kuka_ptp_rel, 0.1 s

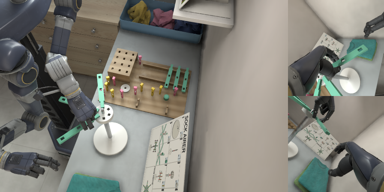R joints 105 18 -10 109 85 -108 -65, 255 -476 1045, 59 -2 -81, 79 21 57, 70, tips 15 4 125, 24 89 126, 6 89 125, -10 40 66, -21 39 60. L joints -86 61 29 78 -39 -89 9, 338 -293 1098, 5 -7 -100, -80 60 -8, 15, tips 15 -30 124, 23 -60 126, 6 -60 125, -10 -43 56, -22 -42 51. Torso joints 626. Base. Camera 623 -575 1893, -10 50 -86, 97 25 3

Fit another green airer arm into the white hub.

R: GRIP(70.7)
L: PTP_REL {A1 0.16, A2 -0.68, A3 0.33, A4 1.78, A5 2.63, A6 -0.66, A7 -3.69}
L: GRIP(0.9)
